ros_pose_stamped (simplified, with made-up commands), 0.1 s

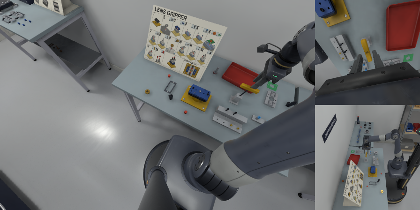R 508 -47 167, 0 0 -100, 100 -1 0, 32. Base. Head 30 64. Camera -5 184 611, 38 22 -90, 50 -87 0
pose: {position: {x: 0.5085, y: -0.0470, z: 0.1669}, orientation: {x: 0.709, y: 0.705, z: -0.001, w: 0.000}}
gripper: {position: 0.0316}
base: {forward: 0.0000, left: 0.0000, turn_left: 0.000}
head: {pan: 0.525, tilt: 1.118}

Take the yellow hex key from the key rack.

pose: {position: {x: 0.5082, y: -0.0472, z: 0.1595}, orientation: {x: 0.709, y: 0.705, z: -0.001, w: 0.000}}
base: {forward: 0.0001, left: 0.0000, turn_left: 0.000}
head: {pan: 0.523, tilt: 1.117}
